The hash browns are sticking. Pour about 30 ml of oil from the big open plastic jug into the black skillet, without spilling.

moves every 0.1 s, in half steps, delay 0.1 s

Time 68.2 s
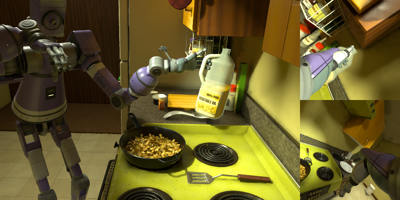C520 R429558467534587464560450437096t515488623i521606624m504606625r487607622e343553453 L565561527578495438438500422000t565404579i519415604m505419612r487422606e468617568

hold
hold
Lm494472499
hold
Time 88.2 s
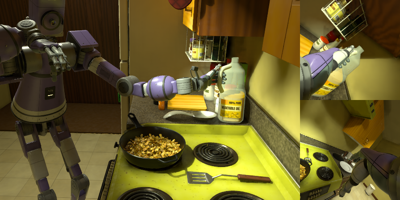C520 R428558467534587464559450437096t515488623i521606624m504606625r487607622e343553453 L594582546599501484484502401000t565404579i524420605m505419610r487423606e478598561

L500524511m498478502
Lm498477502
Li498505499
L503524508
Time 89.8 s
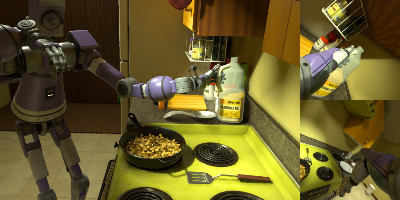C520 R428558467534587464559450437096t515488623i521606624m504606625r487607622e343553453 L593582546599502483483502401000t565404579i523419605m505418612r487421606e477600561

hold
hold
hold
Lm499474499
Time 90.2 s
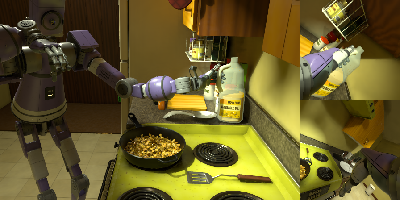C520 R428558467534587464559450437096t515488623i521606624m504606625r487607622e343553453 L593582546599502483483502401000t565404579i523419605m505418612r487421606e477600561

hold
Lr500502499
hold
hold
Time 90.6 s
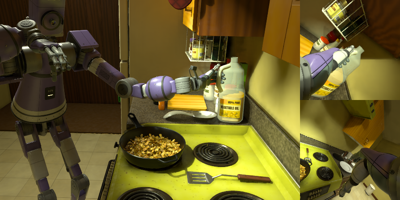C520 R428558467534587464559450437096t515488623i521606624m504606625r487607622e343553453 L593582546599502483483502401000t565404579i523419605m505417611r487421606e477600561

Li499509498
hold
hold
hold
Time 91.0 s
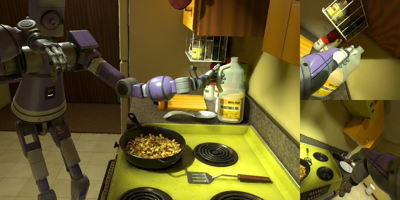C520 R428558467534587464559450437096t515488623i521606624m504606625r487607622e343553453 L593582546599502483483502401000t565404579i523419605m505417611r487422606e477600561

Lm499474500
hold
Li498509497
Lm499473500
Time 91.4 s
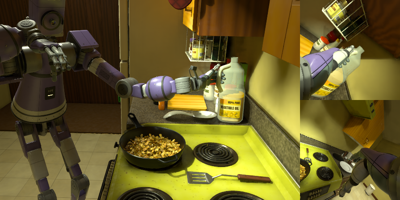C520 R428558467534587464559450437096t515488623i521606624m504606625r487607622e343553453 L593583546599502483483501401000t565404579i523419605m505417611r487422606e477600561

hold
hold
hold
hold
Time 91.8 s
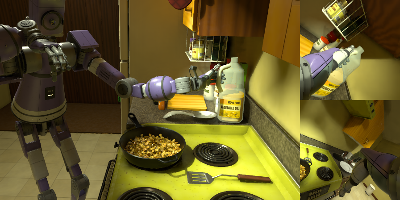C520 R428558467534587464559450437096t515488623i521606624m504606625r487607622e343553453 L593582546599502484484501401000t565404579i523419604m505418611r487422606e477600561

Li499508498m498473499r499501499
hold
hold
hold
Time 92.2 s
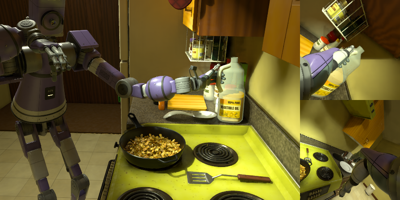C520 R428558467534587464559450437096t515488623i521606624m504606625r487607622e343553453 L593582546599502484484501401000t565404579i523419604m505417611r486422606e477600561

hold
hold
Lr500502499
Lm499473500
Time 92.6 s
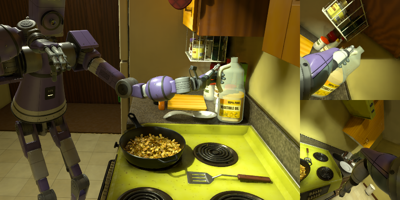C520 R428558467534587464559450437096t515488623i521606624m504606625r487607622e343553453 L593582546599502483483501401000t565404579i523419604m505417611r486421606e477600561

hold
hold
Li499508499r501501500
Lm498472500
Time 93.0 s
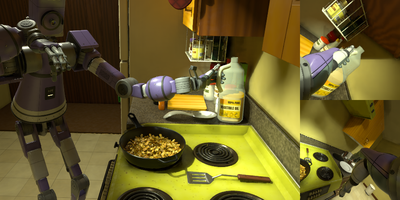C520 R428558467534587464559450437096t515488623i521606624m504606625r487607622e343553453 L593582546599502483483501401000t565404579i523419604m505417611r486422605e477600561

hold
Li498509498
Lr500502499
hold
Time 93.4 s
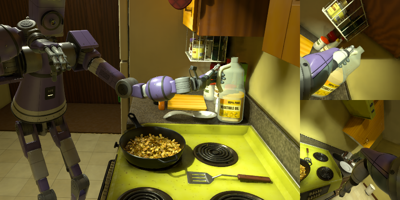C520 R428558467534587464559450437096t515488623i521606624m504606625r487607622e343553453 L593583546599502483483501401000t565404579i523419605m505417612r487421606e477600561

hold
hold
hold
Lr499502499
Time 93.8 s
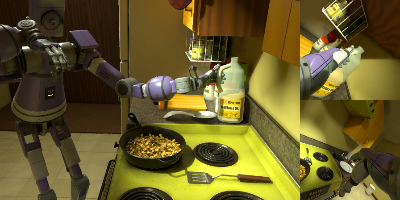C520 R428558467534587464559450437096t515488623i521606624m504606625r487607622e343553453 L593582546599501483483501401000t565404579i523419605m505417612r487421606e477600561

hold
Li499509497
Lm498473500
hold
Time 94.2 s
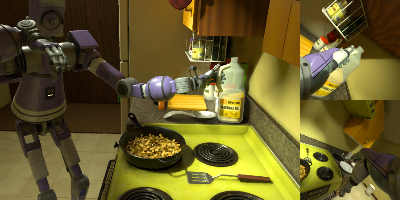C520 R428558467534587464559450437096t515488623i521606624m504606625r487607622e343553453 L593582546599501483483502401000t565404579i523419605m505417612r486422606e477600561

L503522508497500500500
L504522504497504500500
L504520498496508502500r500502500
L505518491497512503500
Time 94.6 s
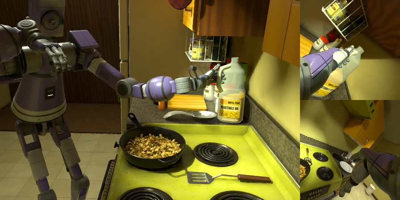C520 R428558467534587464559450437096t515488623i521606624m504606625r487607622e343553453 L593582546598501482482501402000t565404579i523419605m505417612r486422606e477600561

L505516489499518501500m499473500r501502500
L504514490497524500500m499474500r501503499
L501512490497526500500
L497512492497528500500m499477501
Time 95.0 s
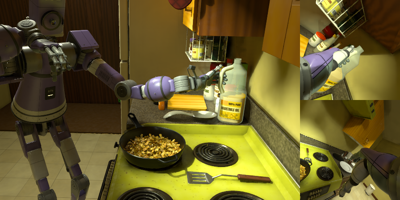C520 R428558467534587464559450437096t515488623i521606624m504606625r487607622e343553453 L593583543595502468468500405000t565404579i523418605m504413611r486419606e475605563

L496512493499530499500m500480501r501506499
L494512495499530499500i499511496m500482502r501508498
L494512495499532499500i499512495m500484502
L493512493499532499500m500485503r501510497
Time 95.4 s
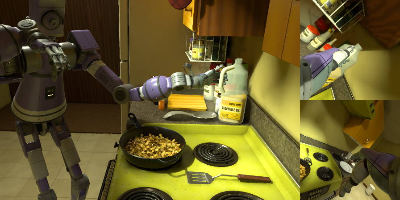C520 R428558467534587464559450437096t515488623i521606624m504606625r487607622e343553453 L591583542589503454454499411000t565404579i523416606m505411611r487417607e473610566

L493512493499532499500i499513494m500486503
L493512493499532499500m500487503r501511497
L494512495499532499500i499513494m500487502r501511497
L494510495499528499500i500514494m500488501r501511497
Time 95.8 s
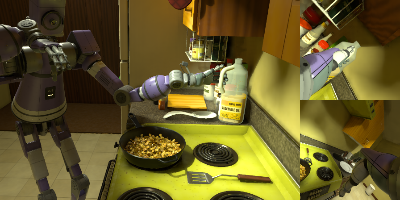C520 R428558467534587464559450437096t515488623i521606624m504606625r487607622e343553453 L589583542579502438438499421000t565404579i523417605m505412613r487418606e473615574

L496510493499522501500m500489501r500511497
L497510492499516501500m499489501r500511497
Lr500512497
Lm499489500
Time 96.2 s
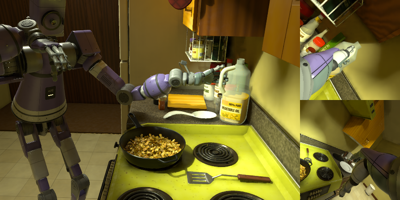C520 R428558467534587464559450437096t515488623i521606624m504606625r487607622e343553453 L588583542570502429429500430000t565404579i523419605m505415613r487420605e475616583

Lm499489500r501511498
Lm499489499r501511498
hold
Lr500511499
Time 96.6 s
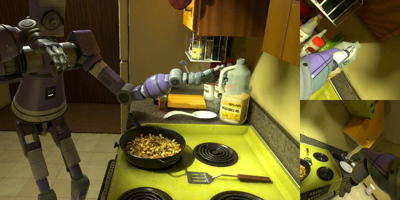C520 R428558467534587464559450437096t515488623i521606624m504606625r487607622e343553453 L588583542570502428428500430000t565404579i523420604m505416612r487421605e475616584

hold
hold
Li500509496
Lr501509498
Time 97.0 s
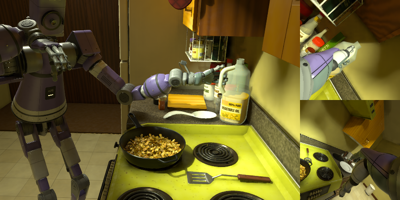C520 R428558467534587463559450437096t515488623i521606624m504606625r487607622e343553453 L588583542570502428428500430000t565404579i523421604m505417612r487422605e475616584

hold
Lm499487500
Li500508496r500509499
hold
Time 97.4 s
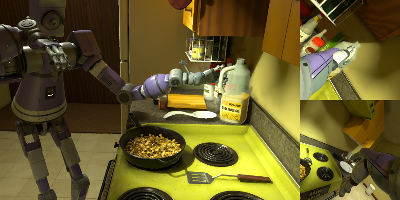C520 R428558467534587463559450437096t515488623i521606624m504606625r487607622e343553453 L588583542570502428428500430000t565404579i523421604m505417611r487422605e475616584

hold
hold
Li500508497
Lr501509498
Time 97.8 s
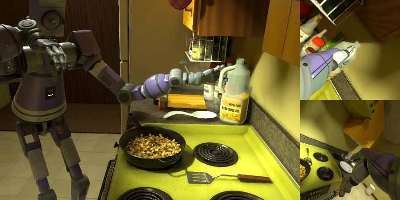C520 R428558467534587463559450437096t515488623i521606624m504606625r487607622e343553453 L588583542570502428428500430000t565404579i523420604m505417611r487422606e475616584

Lm498487501
Li500508497r501508498
hold
Lm498487502
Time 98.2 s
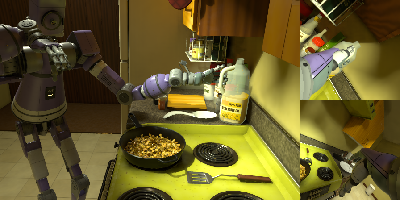C520 R428558467534587464559450437096t515488623i521606624m504606625r487607622e343553453 L588583542570502428428500430000t565404579i523420605m505417611r487422606e475616584

Li499508497
hold
Li500508496
hold
